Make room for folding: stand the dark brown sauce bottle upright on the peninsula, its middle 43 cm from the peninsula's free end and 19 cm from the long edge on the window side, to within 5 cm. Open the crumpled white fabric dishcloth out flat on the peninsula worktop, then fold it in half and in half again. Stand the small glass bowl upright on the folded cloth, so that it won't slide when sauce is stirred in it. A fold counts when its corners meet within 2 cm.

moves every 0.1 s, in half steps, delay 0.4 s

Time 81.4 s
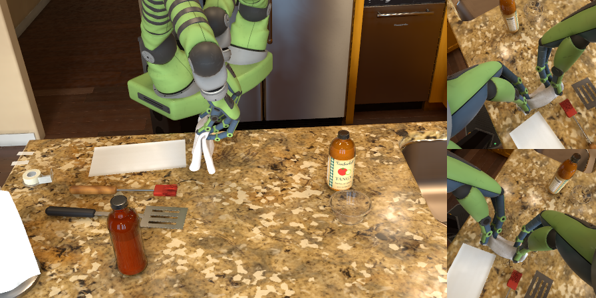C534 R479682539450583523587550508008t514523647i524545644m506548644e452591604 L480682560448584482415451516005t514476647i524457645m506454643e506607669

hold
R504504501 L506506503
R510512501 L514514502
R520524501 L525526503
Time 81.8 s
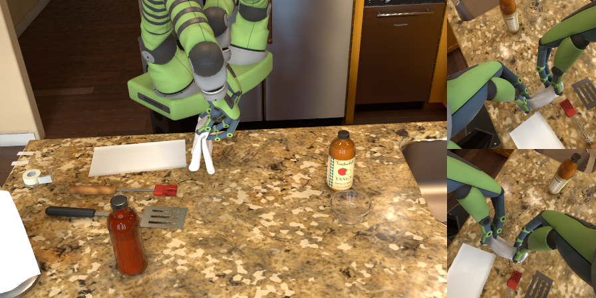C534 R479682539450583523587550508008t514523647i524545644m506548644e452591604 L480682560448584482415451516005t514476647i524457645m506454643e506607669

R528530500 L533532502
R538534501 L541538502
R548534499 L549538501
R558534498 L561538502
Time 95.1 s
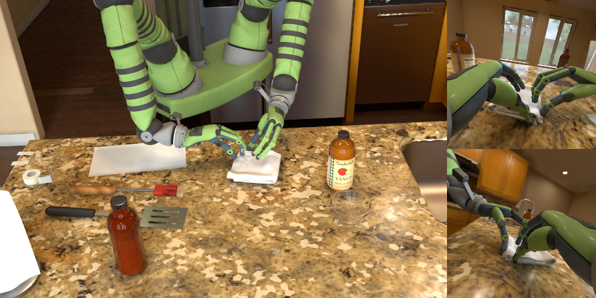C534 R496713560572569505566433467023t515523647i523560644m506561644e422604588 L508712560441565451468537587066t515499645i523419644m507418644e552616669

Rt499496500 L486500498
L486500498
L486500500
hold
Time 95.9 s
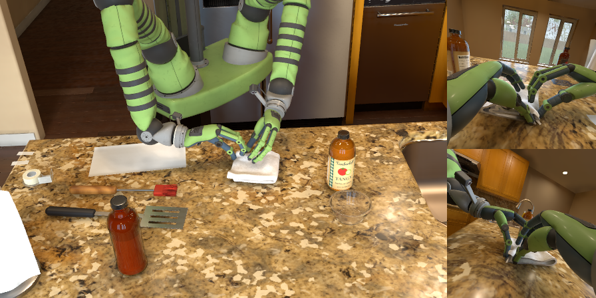C534 R496713560572569505566433467025t514520647i523560644m506561644e422604588 L505714558441564451468537587066t516500645i523419644m507418644e550618666

hold
Rt500498500 L499496504t498502499
L499494508t498503499
L502488512
L504482516
Rt501499500 L507476519
L507474521t501500500
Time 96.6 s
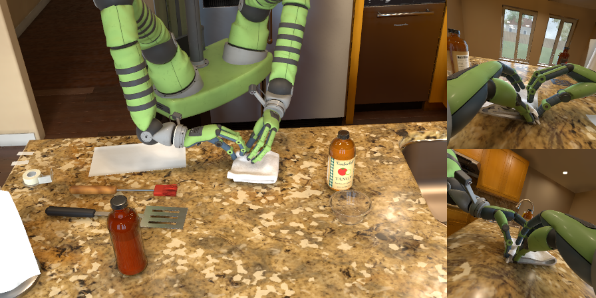C534 R496713560572569505566433467024t515522647i523560644m506561644e422604588 L504714558441565451468537587065t515499645i523419644m507418644e549618666

L507476521e500480516
L508478517
R498494502
R494486503t500500499
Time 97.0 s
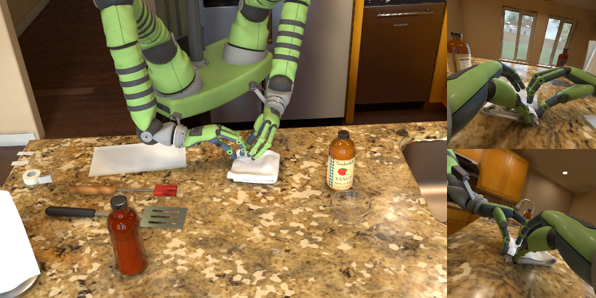C534 R496713560572569505566433467025t515521647i523560644m506561644e422604588 L505711560442565451468537587067t514500645i523419644m507418644e550614669

R490478503
R486472502
R484470502t499499500
R484474504t499498500
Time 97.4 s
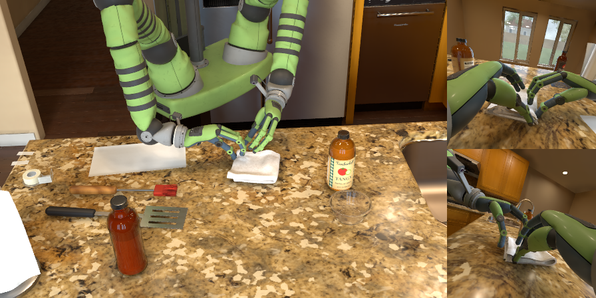C534 R496713560572569505566433467025t515521647i523560644m506561644e422604588 L506708563442564451468537587066t515500645i523419644m507418644e550612671

hold
R494492503
hold
hold
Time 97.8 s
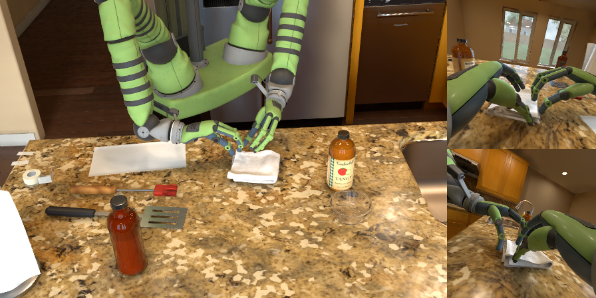C534 R494709560572569505566433467022t516523647i523560644m506561644e421601591 L506708563442565451468537587066t515500645i523419644m507418644e550612671

hold
R499500494 L502500502498500498500
R498502484 L504502499495500497500
R494506473 L508506497493500495500
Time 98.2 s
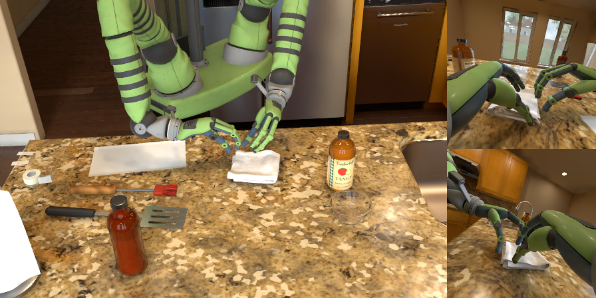C534 R493707560572569505566433467024t515522647i523560644m506561644e420600593 L506708563442565451468537587066t515500645i523419644m507418644e550612671

R491508463 L510506497491498493500
R490510459 L512508496491498493500
R490510455 L512510496491498493500
R492512461 L509510495491500495500
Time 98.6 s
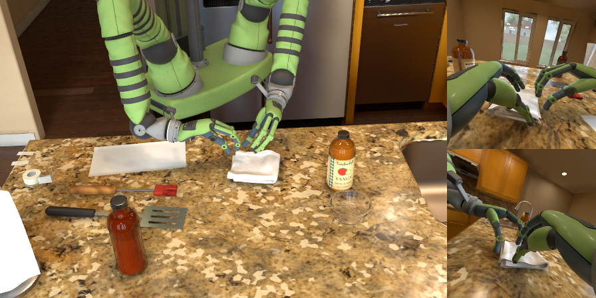C534 R493708558572569505566433467024t515522647i523560644m506561644e420600592 L507709562442564450468539587066t515500645i523419644m507418644e550612671

R495512466 L507510493494500497500
R498514474 L505510493
R501514482 L503510494498498498500
R502512488 L501508494
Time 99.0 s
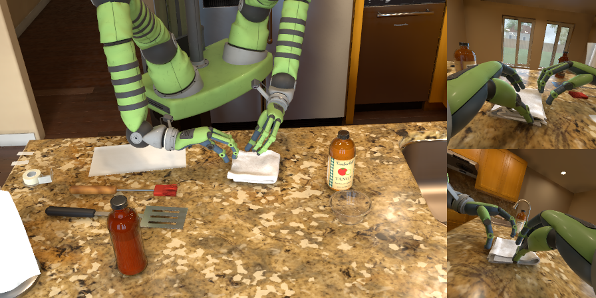C534 R491710550572569506566433467024t515522647i523560644m506561644e421603589 L509710561445564446469545584066t515500645i523419644m507418644e550614669

R503508494 L499504496
R504504499 L500502498
R507500505
R510498511 L500500502
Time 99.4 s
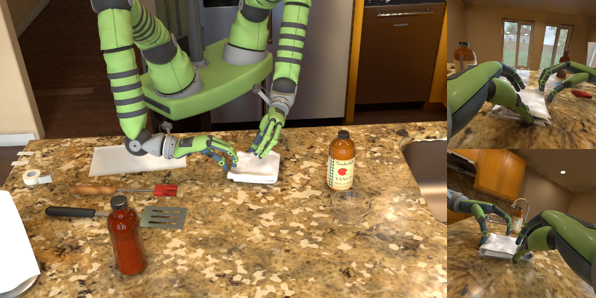C534 R491713545572569506566433467024t515522647i523560644m506561644e421607586 L510712559446564444470547583066t515500645i523419644m507418644e550616667

R512496512
R512496512
R512496512
R508498511
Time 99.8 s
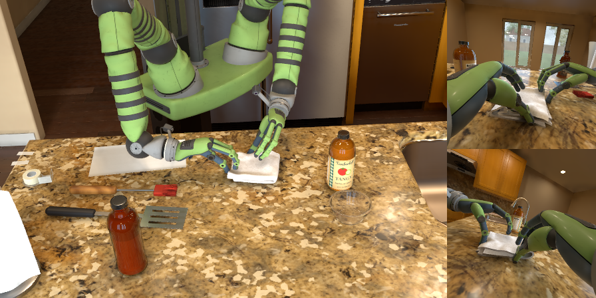C534 R492714545572569505566433467024t515522647i523560644m506561644e422608585 L510713558447564444469547583066t516500645i523419644m507418644e549617667

R501496508
R495496507
R489494506 Lt498500500
R487494506
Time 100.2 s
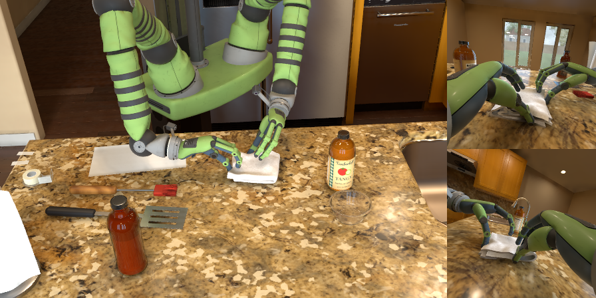C534 R494714547572569505566433467024t515522647i523560644m506561644e422608585 L510713558447564444469547583066t516500645i523419644m507418644e549617667

R484492504
hold
hold
hold
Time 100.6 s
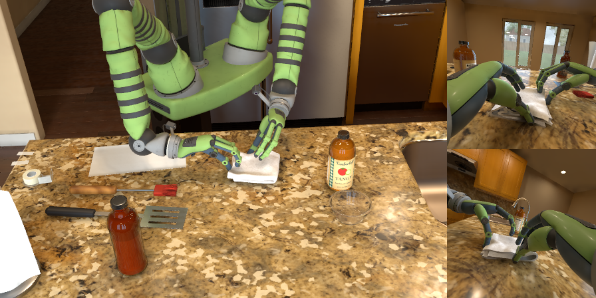C534 R493713547572569505566433467024t515522647i523560644m506561644e422607585 L510713558447564444469547583066t516500645i523419644m507418644e549617667

hold
R500498514
R500500526
R500500540
R498502547 Lt498501500
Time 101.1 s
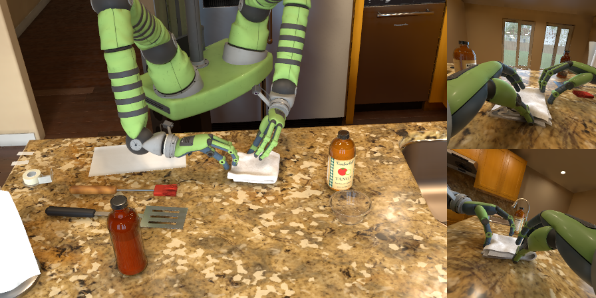C534 R491713548572569505566433467024t515522647i523560644m506561644e421607586 L510713558447564444469547583066t515500645i523419644m507418644e549617667

R503502548
R504504544
R511504535
R514504526
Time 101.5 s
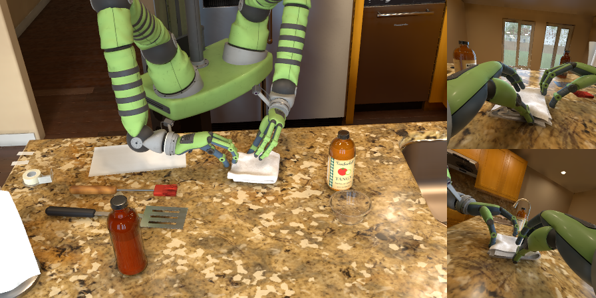C534 R491713552572569505566433467024t515522647i523560644m506561644e421606587 L510713558447564444469547583066t515500645i523419644m507418644e549617667

R518502516
R518500512 Lt498500499
R517500508
R515500506t500498500
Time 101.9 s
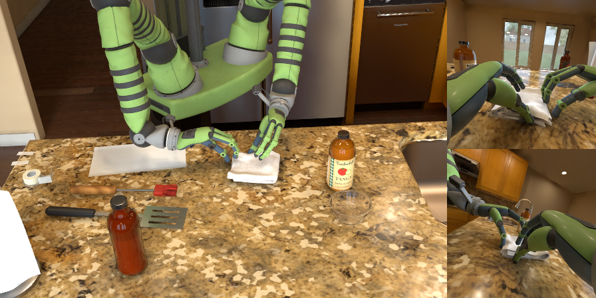C534 R492714559572569505566433467024t515522647i523560644m506561644e420605588 L510713558447564444469547583066t515500645i523419644m507418644e549617667

R511500505
Lt498502499
hold
Lt498503499
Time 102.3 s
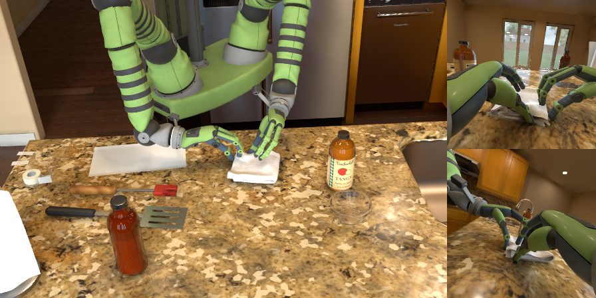C534 R495714560572569505566433467023t515523647i523560644m506561644e421605588 L510713558447564444469547583065t515499645i523419644m507418644e549617667

hold
Ri500499500m500499500
Rt501498500 L499498504497500496500t498503499
R501500504t500501500i500498500m500498500 L499496506493498493500
R499502504t500505500i500497499m500498499 L495496509488496488500t499503499
Rt501512500i499494498m500496498 L493494511486494486500t499503499
Rt501516500i499492497m500495498 L493494511484492484500
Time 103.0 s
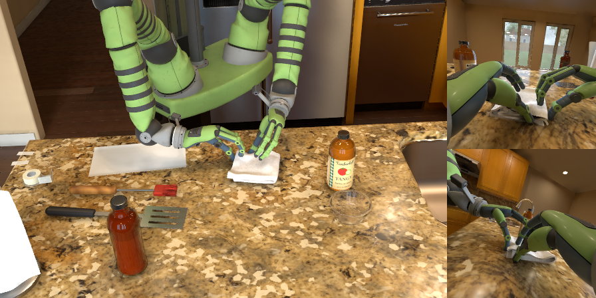C534 R496714560572569505566433467023t515522647i523560644m506560644e422605587 L510713558447563444469547583065t515499645i523419644m507418644e549617667

R496498503t501511500i499494498 L494494513483492482500
R497500505t500503500i500497500m500497500 L491494511481492482500t499504499
R497500505t500498500i500499501m500498501 L491496511483494482500
R499500504t500497500i500500501m500499501 L493496511486494486500
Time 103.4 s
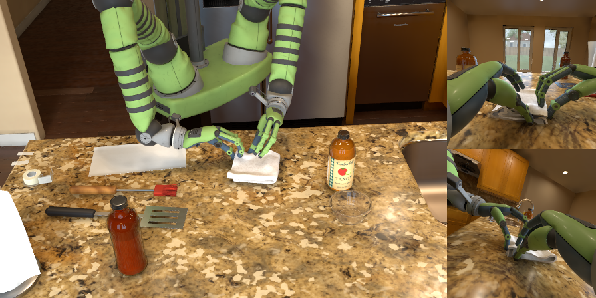C534 R495715561572569505566433467012t515530647i522555642m506557643e422605587 L509712559452563439471554579066t515499645i523419644m507418644e546616666

Rt500495500i501501501 L495498509488494488500
R501498504499500506500t500495499i501502501m500501500
R503498504497500510500 L497500505
R505496503497502519500t500498500
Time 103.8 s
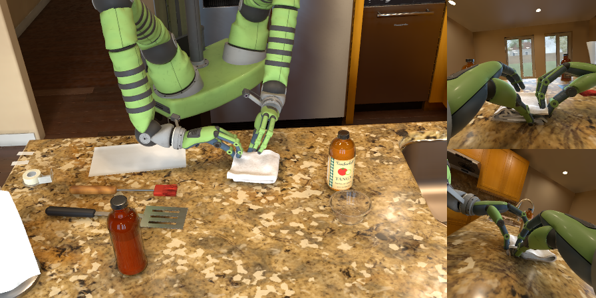C534 R495715561572569505566433467006t515533647i522553643m506554643e422605587 L509711560461561431473564572066t515500645i523419644m507418644e541615665

R507496505495502523500
R509494505494502527500 Lt499502499
R511496505494500529500t499498500
R511496505494500529500
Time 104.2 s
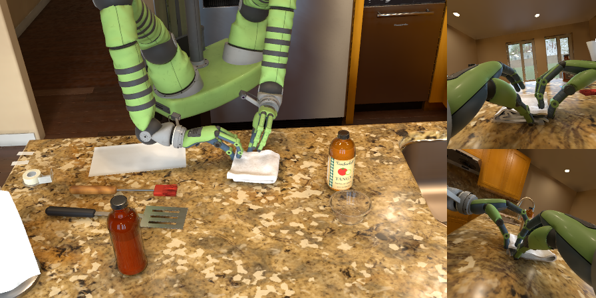C534 R495715561570572505569435467011t515529646i523554644m506555643e422604588 L509711561466560428474568569067t515500645i523419644m507418644e539615664

R509496505494502529500
R507496505495502525500
R506496503497502519500
R504498501497500510500
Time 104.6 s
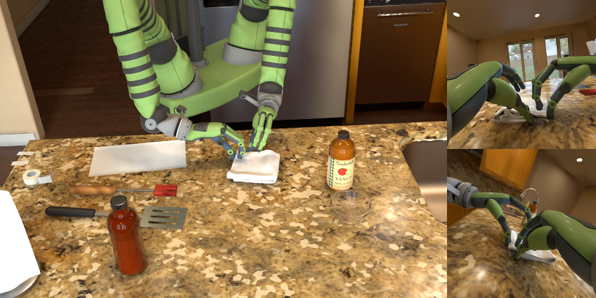C534 R496715561557582502578446468012t515528647i523554644m506555643e423598594 L509711561466560428474568569066t515500645i523419644m507418644e539616664

R502498502
Lt499503499
Rm500499501
Ri500501500
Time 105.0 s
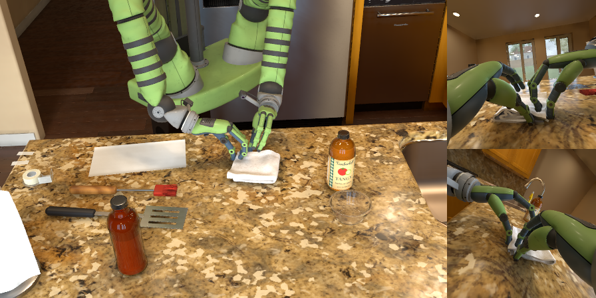C534 R496715561545589499585457469013t515527646i523554644m506555643e424593600 L509711561466560428474568569066t515500645i523419644m507418644e539616664

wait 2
R499500504499500494500
R497500505498500486500
R492500503499500476500m500501500
R490500503500500470500t500501500
R490500503500500468500m500501499
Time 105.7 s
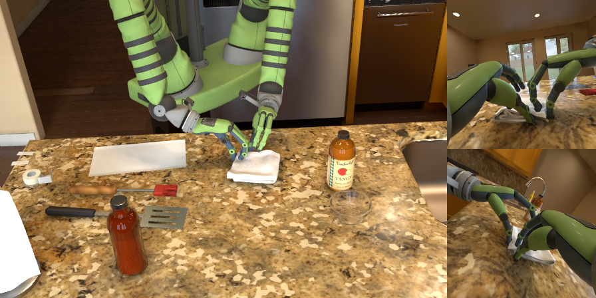C534 R496715561544590499585457469013t515527646i523555644m506554644e424592600 L509711561466560428474568569066t515500645i523419644m507418644e539616664

R490502503498500470500 L496500501
R494500503497500478500 L494500499
R496500503498500486500t501500500m500499500 L494500497
L494502497
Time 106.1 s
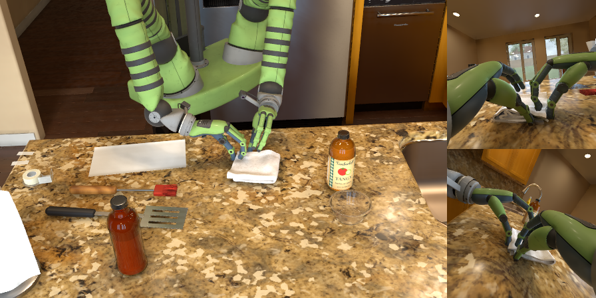C534 R496715561554584498580448470014t515527646i523555644m506555644e424596596 L509711561466560428474568569066t515500645i523419644m507418644e539616664

L494500497
Rt500499500 L494498501
R500498502 L497494505e492496499
R496494503 L499486510t500502499
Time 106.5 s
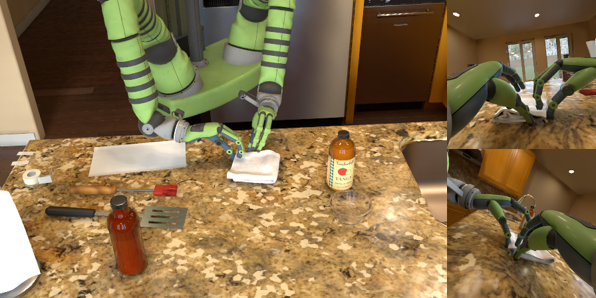C534 R495715561566575498571437470013t515528646i523555644m506556643e423601591 L508711560466560428475568569066t514500645i523419644m507418644e538616664

R492490503 L502480516t501502499
R484484502 L505474522t501500500
R480480503 L508472525t501500500
R480480503 L508474525
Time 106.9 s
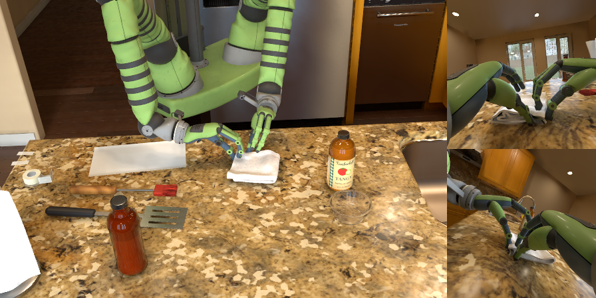C534 R495715561567574498571436470013t515528646i523555644m506555643e423601590 L508710560466560428475568569067t514500645i523419644m507418644e538615664

R484484504 L507480521t500499500
hold
R496494503
hold
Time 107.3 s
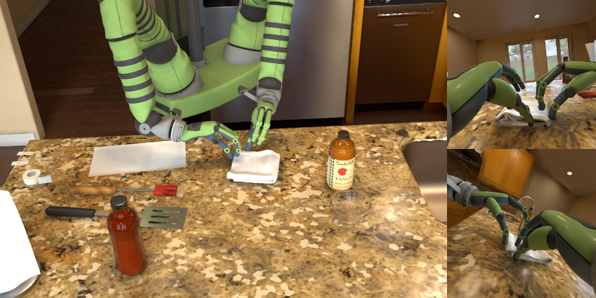C534 R493713561567574498571436470013t515527646i523555644m506555643e421600592 L508707563466560428475568569067t515501645i523419644m507418644e538612666

hold
R498502500501498496500 L502502500
R496506501503498490500 L505508493t500501500
R494510497506496483500 L510516486
R494514497507496481500 L512522482
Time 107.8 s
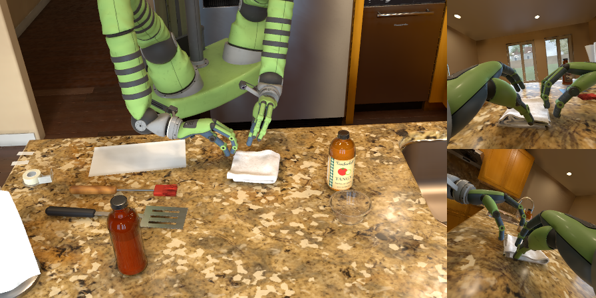C534 R491711561567574498571436470013t515527646i523555644m506555643e420598594 L509705565466560428475568569065t515499645i523419644m507418644e539609669

R495514497506496483500 L512522484
R500514498504498487500 L508520485
R502510500 L505516489
R504508501 L503512494
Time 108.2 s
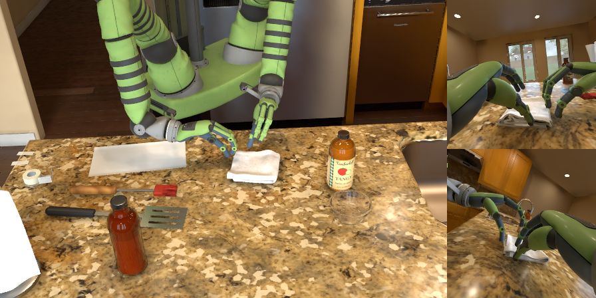C534 R491712561570571500568433470013t515527646i523555644m506555643e420601591 L510706564466560428475568569066t515500645i523419644m507418644e539611667

R506504503
R509500505 L500502500
R513500506
R517500506 Lt499500500
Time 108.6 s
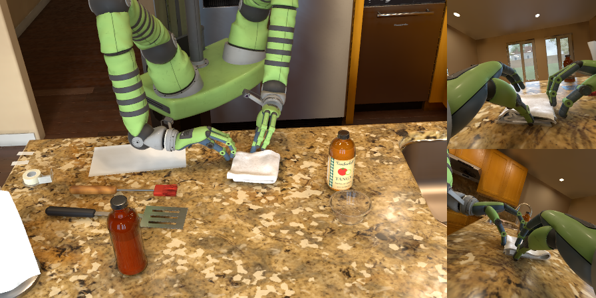C534 R491714560576565503562428469013t515527646i523555644m506555643e420607585 L511710560466560428475568569066t515500645i523419644m507418644e540615665

R519500507501500504500
R519498507499500508500
R519496505498500516500t499498500
R517496506497502525500 Lt498501499
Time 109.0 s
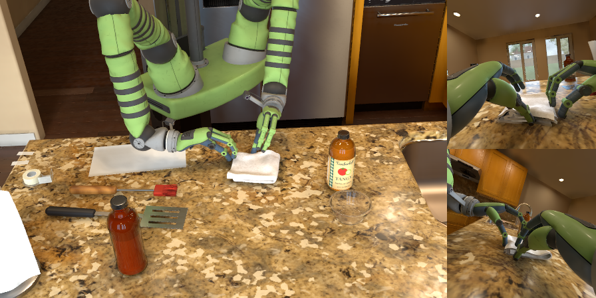C534 R492715560576565503562428469012t515528646i523555644m506555643e420608585 L512711560465560428475568569066t516500645i523419644m507418644e540616664

R515496504497502533500t499497500
R513496504497502535500
R513496504495502537500t500497500
R511496505497502535500t500497500
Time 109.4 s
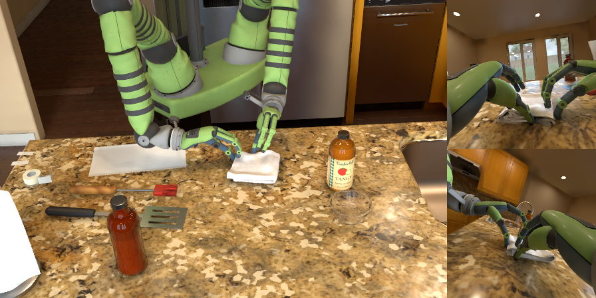C534 R495715561572569503566432469012t515528646i523555644m506555643e423604588 L512711560465560428474568569066t516499645i523419644m507418644e540616664

R509496505496502531500t500497500
R506496503497502523500 Lt498503499
R503498504499502508500m500501500
R498498502499500492500
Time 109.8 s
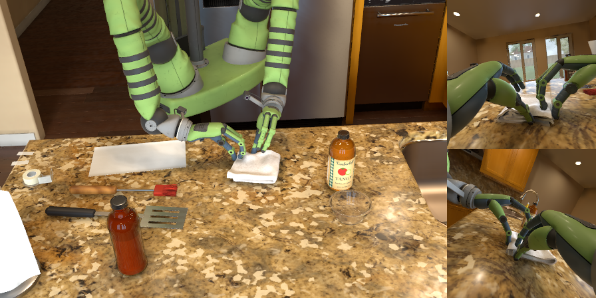C534 R496715561558581501577445469012t515528646i523555644m506555643e424598594 L512711560465560428474568569065t515498645i523419644m507418644e540616664

R494500503501500478500 Lt499504499
R490500501500500470500t501500500
R490502501501502465500t500503500i499498499
R490502501500502468500t501508500i499496498m500498499 L498500502
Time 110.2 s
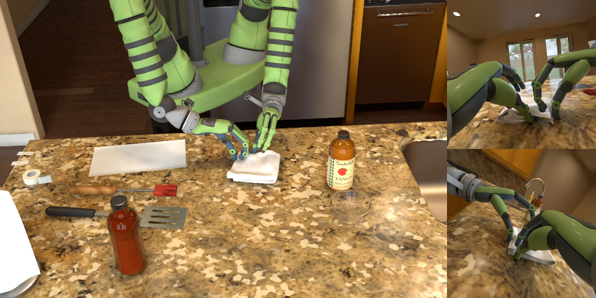C534 R497715561546589499584456469014t515526646i523555644m506555643e425593600 L512711560465560428474568569065t515499645i523419644m507418644e540616664

R494502503501502476500t501512500i499493498m500496499 L496500501t499504499
R496500503500500484500t500509500i500495499 L494500501
Rt500502500i500498500m500498500 L492500499
R500498502t500499500i500500501
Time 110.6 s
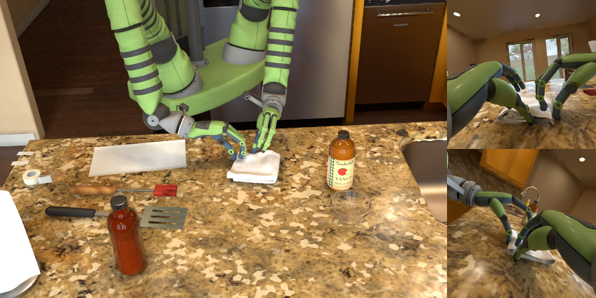C534 R496715561559581499577444469014t515526646i523555643m506555643e424597594 L512711560466560428474568569066t515499645i523419644m507418644e540616664

L494498501
R498496502 L497494506
R494492503 L498486512
R490488503t500499500m500499501 L501478518t500502499
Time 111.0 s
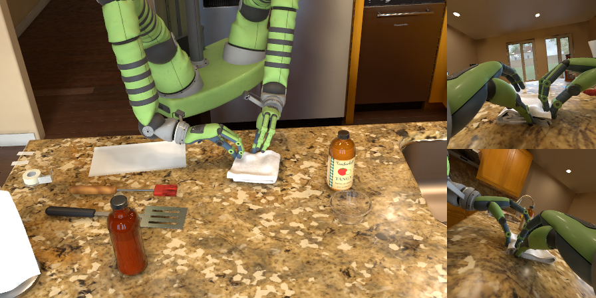C534 R496715561567574499570436468003t515534647i523551642m506552643e423602590 L511711559466560428475568569066t514500645i523419644m507418644e540616664

R484482504 L503472524t501500500
R480478503 L506470527t501498500
R480478503t500499500 L506472525
R484482502 L505478522
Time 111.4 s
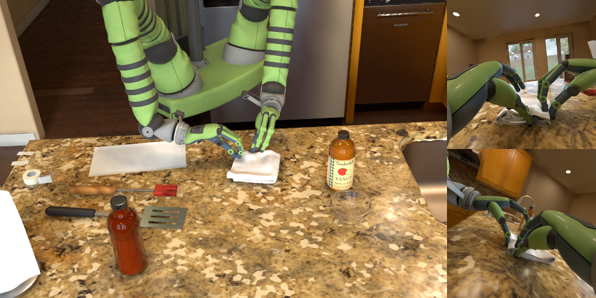C534 R496715561568574499570436468004t515533647i523551643m506552643e423602590 L511710560466560428475568569068t514502644i523419644m507418644e540615665

Rt500495500i501504501m500504500 L502486514
R496494503 Lt500501500
hold
Ri500501500
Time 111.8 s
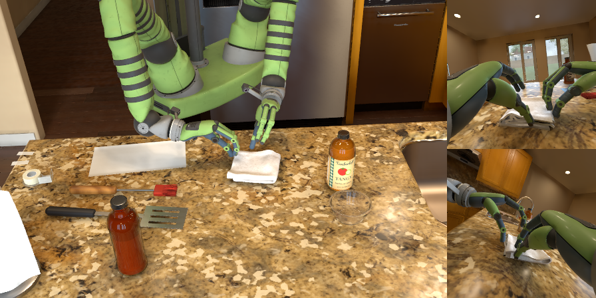C534 R493712561568574499570436468004t515532647i523551643m506551644e421599593 L511705564466560428475568569066t515500645i523419644m507418644e541611668

hold
R500494502t500497500i500503500m500502500 L503496506m500501499
R500482498502502500500t500492500i500508500m500508500 L511488519504500499500t500499500e498482516
R501468494506502501500t500498500i500503500m500502500 L523478533510500497500t500498500i500502500m500502500
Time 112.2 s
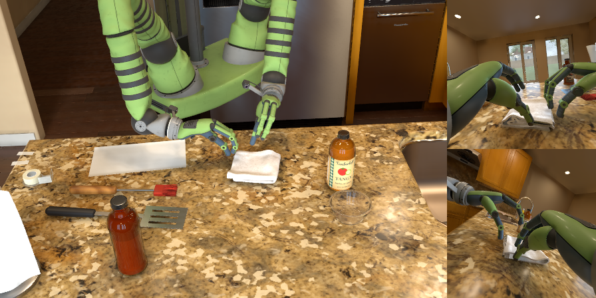C534 R491711561568574499570436468013t515527647i523555644m506555644e420598594 L512704565466560428475568569066t515500645i523419644m507418644e541609669

R504454483512504500500t500494500i500506500m500506500 L536466554516500496500t500494501i500504500
R508450473516506500500t500490500i500509500m500509500 L548456568522500495500t500498500i500502500m500502500
R513458460522508499500t500485499i500514500m500515500 L557452579525500494500t500495501i500503500m500502500
R517468451524508499500t500483499i500516500m500517500 L560448582527500494500t500489502i500508499m500505499
R520478443526508500500t500482498i500517500m500517500 L560448582527500494500t500499500i500501500m500501500
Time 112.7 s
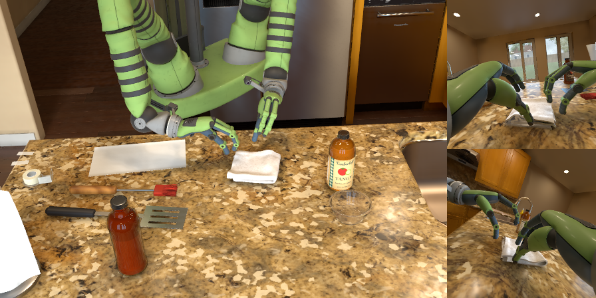C534 R492708560568574500569437466022t515523647i523560644m506560644e420597596 L514702568466563430475566571063t515498645i523420644m507420644e541607672

R522484440528508500500t500482497i500517500m500517500 L558446583528500496500t500493501i500505500m500503500
R524486438528510500500t500484500i500517500m500517500 L558448583528500496500t500503499i500499500
R524486438528510498500t500483499i500517500m500517500 L555450579525500494500i500501500
R524486440526510498500t500482497i500517500m500517500 L548458568522500495500t500503499m500502500
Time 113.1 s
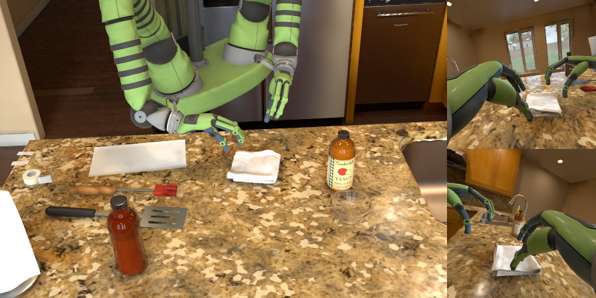C534 R494701553568573507568441455057t515506646i523577644m506578644e420594599 L524695582468573440477556580049t515490647i523426643m506424643e545594687

R524486438526510498500t500484495i500514499m500513499 L538466553518502496500
R526486438526510500500 L525480533
R528488438526510500500m500503500 L512488516506500499500
R536488438526508500500
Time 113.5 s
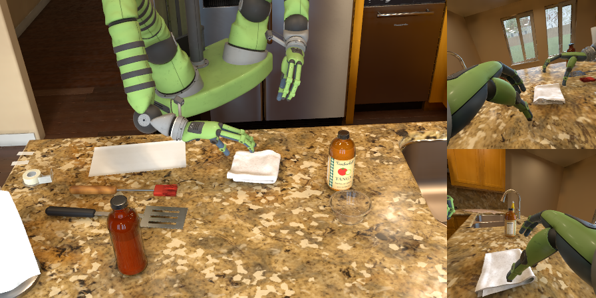C534 R498699542569571517565451442100t515485645i523599644m506600644e423596596 L534686596471583452478543587050t515492646i523427643m506425643e550584707

R543490435524508499500
R555492434522508499500
R561494433520508499500
R568494434518508499500
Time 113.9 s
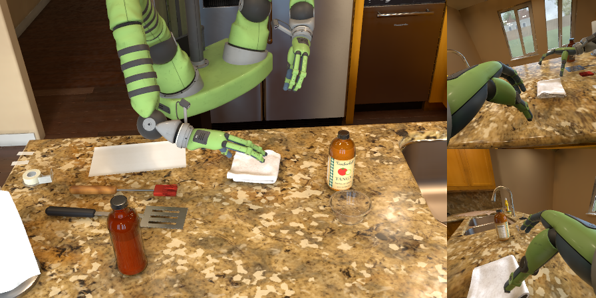C534 R503697531570567524561461431118t515472641i524610643m506610644e426599592 L538683602472586457479538590049t515491646i523427644m506427643e552581717

R568494434518508499500
R570494434518508499500
R570496434520508499500
R567496432520508499500
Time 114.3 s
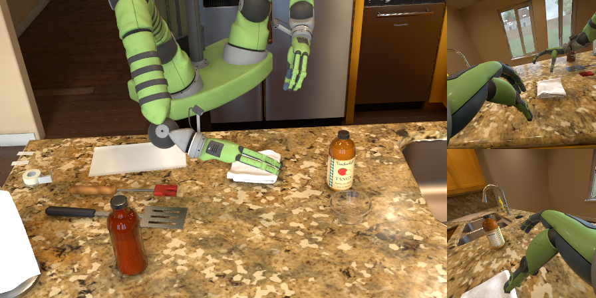C534 R512696520571563531559472424118t515472641i524610643m506610644e432605586 L538683602472586458479537590049t515491646i523427644m506427643e552581718

R567496432520508499500
R567494432518508499500
R570494434518508499500
R568494434518508499500
